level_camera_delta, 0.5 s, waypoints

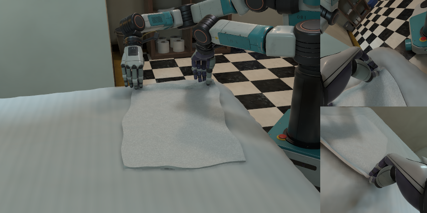R -97 462 1162, 0 100 -3, 2 -3 -100, 1, tips 14 40 124, 21 53 121, 4 58 123, -12 48 119, -28 75 108. L 149 461 1171, 1 99 -11, 1 -11 -99, 2, tips 14 -37 124, 22 -55 121, 4 -54 124, -13 -48 119, -28 -52 106. Camera 490, -2 43 90, 100 5 0

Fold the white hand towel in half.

R500480500501500500499t506533482i499485494m501487496l500496500 L500480500504500500498t500496499i499496501m500501499r500500499l500502500
